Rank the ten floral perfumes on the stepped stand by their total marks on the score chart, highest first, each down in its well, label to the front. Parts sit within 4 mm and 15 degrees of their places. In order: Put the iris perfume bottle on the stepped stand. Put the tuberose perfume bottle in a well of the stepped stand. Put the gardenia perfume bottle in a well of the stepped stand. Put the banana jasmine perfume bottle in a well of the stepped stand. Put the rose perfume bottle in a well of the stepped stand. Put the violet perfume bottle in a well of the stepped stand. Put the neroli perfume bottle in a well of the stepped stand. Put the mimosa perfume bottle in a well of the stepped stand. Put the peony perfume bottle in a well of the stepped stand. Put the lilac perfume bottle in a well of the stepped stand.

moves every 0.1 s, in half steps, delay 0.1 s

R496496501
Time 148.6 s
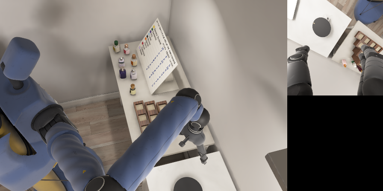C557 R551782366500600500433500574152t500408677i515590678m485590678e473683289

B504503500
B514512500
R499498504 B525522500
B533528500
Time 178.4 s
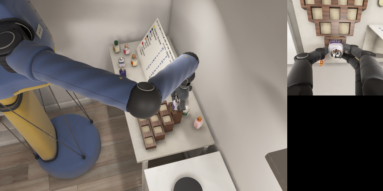C557 R549821447495600503481496598036t500471676i515530678m485528678e497684366

R498502502
R498500502
R498500502
R496496503
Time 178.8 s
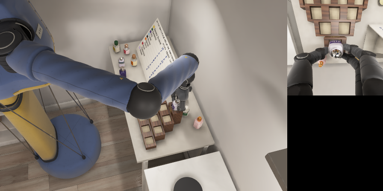C557 R549822447495600503481496598036t500471676i515530678m485528678e498685366

hold
R498496500
hold
hold
hold
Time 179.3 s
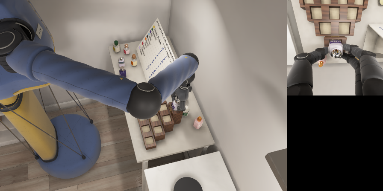C557 R549822447495600503481496598036t500471676i515530678m485528678e497685366

Rt500506499i500493499m500496499
Rt500501500i500499500m500499500
Rt500499500i500501500m500501500
Rt500498500i500502500m500503500
Rt500497500i500503500m500504500
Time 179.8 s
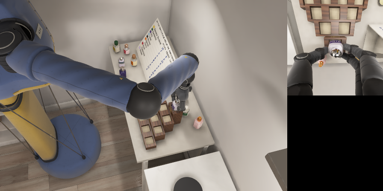C557 R549822447495600503481496598039t500469677i515532678m485529678e497685366

Rt500493500i500506500m500507500
Rt500492500i500508500m500508500
Ri500505500
Rm500504500
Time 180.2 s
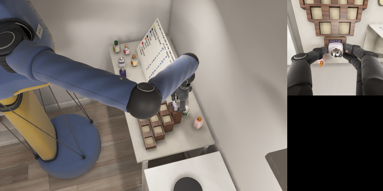C557 R549822447495600503481496598054t500461677i515539678m485537678e497685366

hold
Rt500499500
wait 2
R498492502
R498484502500498498500
R496472501
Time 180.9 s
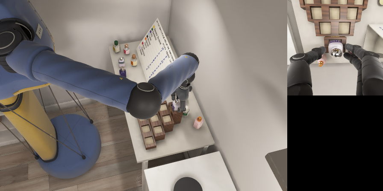C557 R549820447495600503481496598057t500460677i515539678m485539678e497684366

R496460501498498498500
R496448503497496496500
R499438504497494496500
R502428514497494496500e500462510
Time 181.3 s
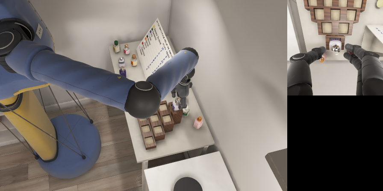C557 R549810447498600501478498598057t500460677i515539678m485539678e496679364

R505428530497494496500e506460523
R515450556497494496500e520476551
R525476577498496498500e533494576
R529492589498496500500e537502589
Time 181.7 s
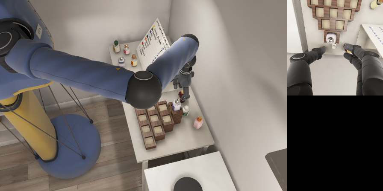C557 R553800458500600500474500597057t500460677i515539678m485539678e499673373

R531498588500496500500
R530508584500496500500
R527524577500496498500
R516548560
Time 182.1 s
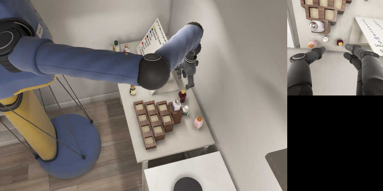C557 R561804477499600499471501596057t500460677i515539678m485539678e506675391

R507568541e519548552
R502584524e514554536
R502588514e511556529
R501586504
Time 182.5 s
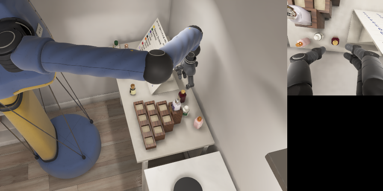C557 R562820482499600499471501596057t500460677i515539678m485539678e509685401

R499580504
R498572502
R496566503
R496558501
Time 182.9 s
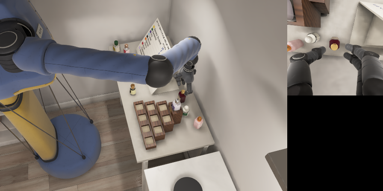C557 R562837482499600499471501596057t500460677i515539678m485539678e510696404

R496550501e503536516
R496542501e500526514
R496534501e500528510
R496528501e499530506
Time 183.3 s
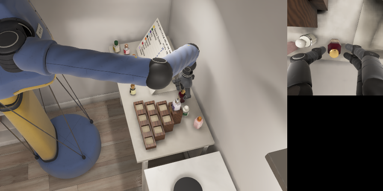C557 R562847482500600499471501596057t500460677i515539678m485539678e510702406

R498522500e499522508
R498514500
R496508501
hold
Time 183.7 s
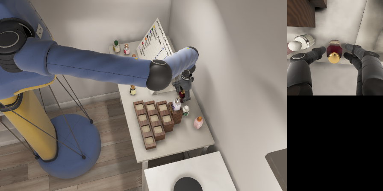C557 R562851482500600499471501596057t500460677i515539678m485539678e510704407

hold
R498496502
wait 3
R498496498t500506500i500495500m500495500
R497496494
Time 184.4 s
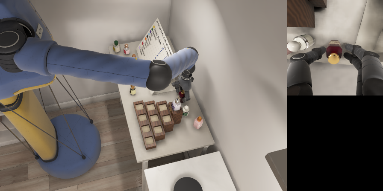C557 R562851482500600499471500596055t500461677i515538678m485538678e510704407

Ri500495500m500495500
Rt500506500i500495500m500495500
R498498502i500495500m500495500
Rt500502500i500499500m500499500
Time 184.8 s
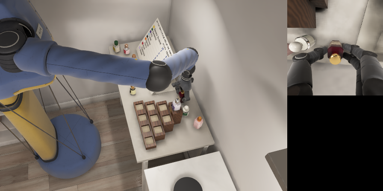C557 R562851481500600500471500596042t500468677i515532678m485532678e510704406

Rt500505498i500497499m500497499
Rt500510497i500493498m500493498
Rt500514495i500490497m500490497
Rt500513496
Rt500513496i500490498m500490498
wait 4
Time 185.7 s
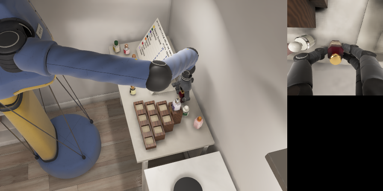C557 R562851481500600500471500596039t500470676i515531678m485531678e510704406

R498494500
hold
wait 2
R498490500
R498482500
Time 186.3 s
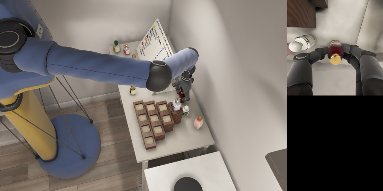C557 R562851481500600499471500596039t500470676i515531678m485531678e510704406

R498468500
R494456501
R494440501
R492428501e500462490
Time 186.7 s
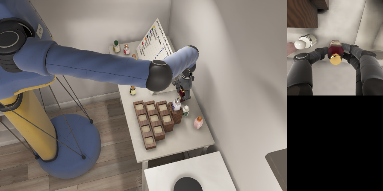C557 R562844481500600500471500596039t500470676i515531678m485531678e510699403

R490422502e498454490
R486418502
R473424496
R458430491
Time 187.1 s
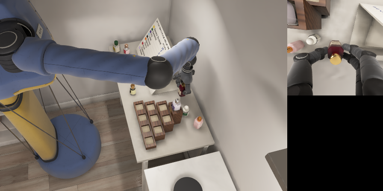C557 R560828481501600500471500596039t500470676i515531678m485531678e509689398

R441448483500502502500
R426464482e487478458
R422480480498504502500
R422488480
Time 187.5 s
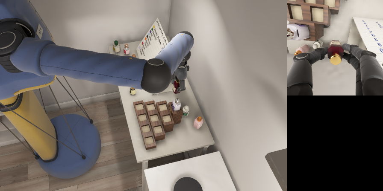C557 R547819477501600500472500596039t500470676i515531678m485531678e506683388

R422490478500502502500
R425492474500502500500
R435490464e485498456
R452490453500502502500e482494450
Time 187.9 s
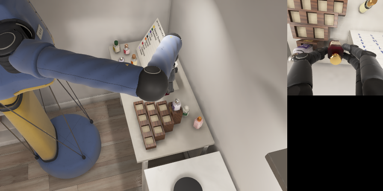C557 R531818472501600500474501597039t500470676i515531678m485531678e502683378

R477494445500502502500e480498449
R499500441e478504449
R510500448e481506460
R513500457e484506466
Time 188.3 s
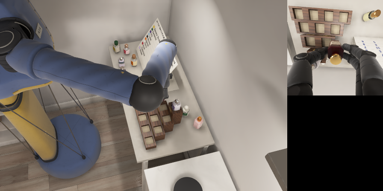C557 R527818460500600500475500597039t500470676i515531678m485531678e498682367

R511510470e490510477
R505520479e496516490
R500518490
R499516496
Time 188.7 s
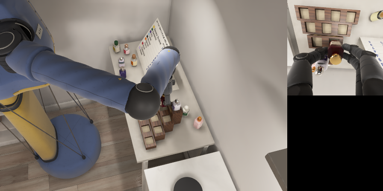C557 R530821453500600500475500597039t500470676i515531678m485531678e497684364

R498512500
R498504502
hold
hold
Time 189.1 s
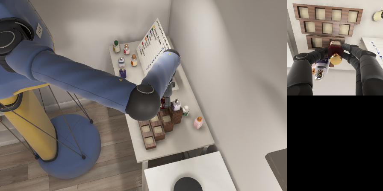C557 R530824453500600500475500597039t500470676i515531678m485531678e497685365

hold
R496498501
hold
R498500500
R498500500t500512497i500489497m500489497
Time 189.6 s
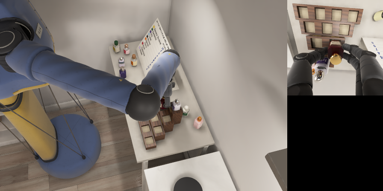C557 R530824453500600500475500597039t500470676i515531678m485531678e497686365

R496502501
R496502503
R496504503
R498504502
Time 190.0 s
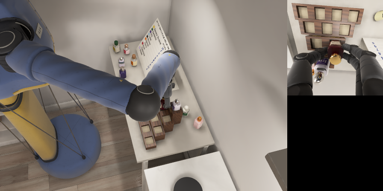C557 R530826453500600500475500597039t500469676i515530678m485531678e497687365

R498504502
R496504503
R496504503
R496502503
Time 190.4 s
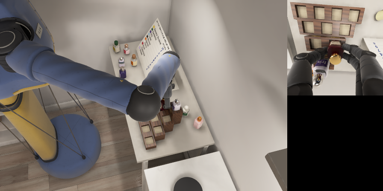C557 R530828453500600500475500597039t500469676i515530678m485530678e497688365

R496502501t500512497i500491498m500491498
R496502501
R498502502
R498500502
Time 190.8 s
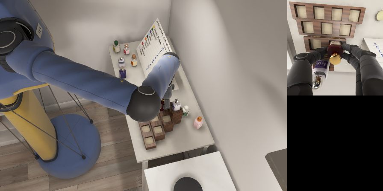C557 R530829453500600500475500597039t500469676i515530678m485531678e497689365

R496496501t500511497
hold
R498496502
hold
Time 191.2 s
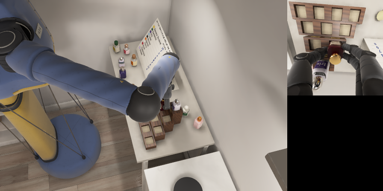C557 R530829453500600500475500597039t500469676i515530678m485531678e497689365

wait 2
Rt500508498i500494498m500493498
Rt500503499i500498499m500498499
Rt500499500i500501500m500501500
Rt500498500i500502500m500502500
Rt500497500i500503500m500503500
Rt500496500i500504500m500504500
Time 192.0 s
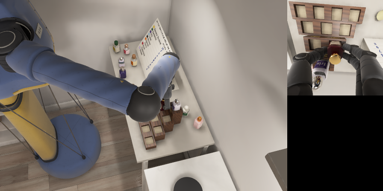C557 R530829453500600500475500597044t500466677i515532678m485533678e497689365

Rt500495500i500504500m500504500
Ri500503500
Ri500502500
hold
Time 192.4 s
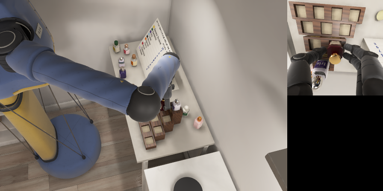C557 R530829453500600500475500597052t500462677i515537678m485536678e497689365

hold
R496494501
R498486500
R498476502
R496468503
R496456503
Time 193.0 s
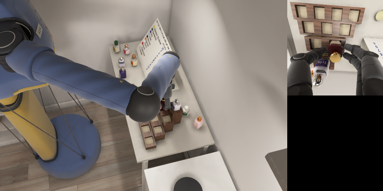C557 R530826453500600500475500597052t500462677i515537678m485536678e497687364

R498446502
R500444502
R498446502e495474497
R498454502e495474495
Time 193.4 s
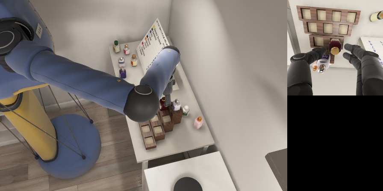C557 R530815453500600500475500597052t500462677i515537678m485536678e495681362

R498464500e495482495
R496474501
R496482501
hold
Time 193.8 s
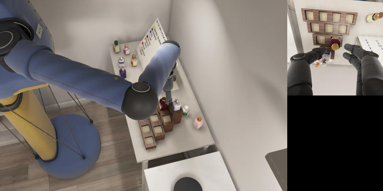C557 R530808453500600500475500597052t500462677i515537678m485536678e494678361

hold
hold
hold
R498490502500496500500t500504500i500496500m500496500
R500482502500492500500t500505500i500495500
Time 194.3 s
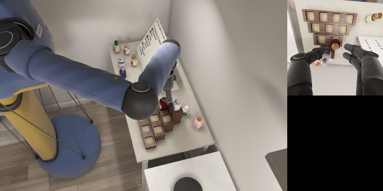C557 R530808453500600500474500596051t500462677i515536678m485536678e494677361

R502474502500482500500t500505500m500496500
R505468503500474500500t500505500i500495500m500496500
R509464503498464500500t500503499i500498500m500498500
R512464502498456498500t500502500i500498500m500498500e499472508
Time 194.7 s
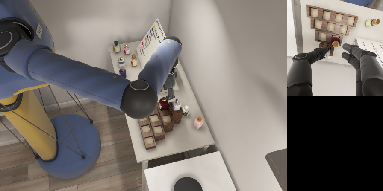C557 R531802453500600500456500590040t500468676i515530678m485531678e494674362

R517474503498446498500t500504499i500498500m500498500e502474512
R517486503496440499500t500508498i500494499m500494499e507484519
R519494505495438497500t500501500i500499500m500499500e507486517
R521498505495436495500t500497501i500501500
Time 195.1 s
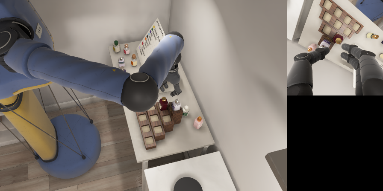C557 R536799454502600498423503564031t500474675i515527677m485527677e495668365

R521498503497436494500m500502501
R521498503497436494500
R521498503497436494500e501490506
R521496505499434494500e499486504
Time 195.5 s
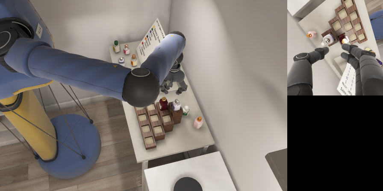C557 R542799454507600498401507515038t500469676i515529678m485530678e495666367

R521494507499434494500
R519498505499436494500
R521498503501436494500e495516483
R521498503501436496500e494530473
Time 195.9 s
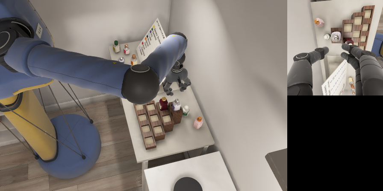C557 R546799455511599501404510472038t500469676i515529678m485530678e494665366

R522498500503436495500e492520475
R523498502503436495500e493508483
R521494503503436493500e494502487
R521496505503434495500e494500489
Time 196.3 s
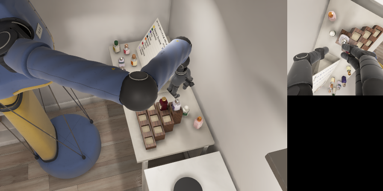C557 R552799455511599508428514432038t500469676i515529678m485530678e493667363

R523496502505434495500e496518487
R521498503505436495500e497534482
R520498501506436497500
R522498500506436497500
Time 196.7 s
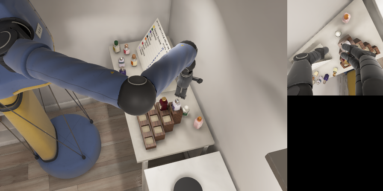C557 R557799456507598516469518407038t500469676i515529678m485530678e492670360

R523496502506436497500
R523496504506434499500e510520513
R523496504504434499500e516522522
R523500502504436499500e520510535
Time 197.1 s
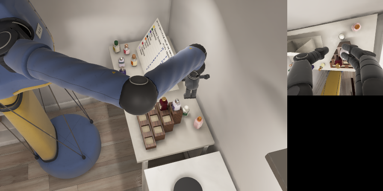C557 R562799456499598521516521404038t500469676i515529678m485530678e494671363

R523500506506436499500e522492547
R521508505506436501500
R517534503504446501500
R510564500502458502500
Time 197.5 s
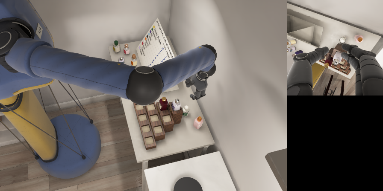C557 R567803457488597523556526421038t500469677i515529678m485530678e499670373

R502582500500476500500
R496580501
R490572502
R490562504
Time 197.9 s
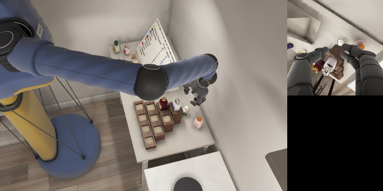C557 R566822457485596521564526428038t500469677i515529678m485530678e503679379

R490554502
R492546501
R494536499
R496526499
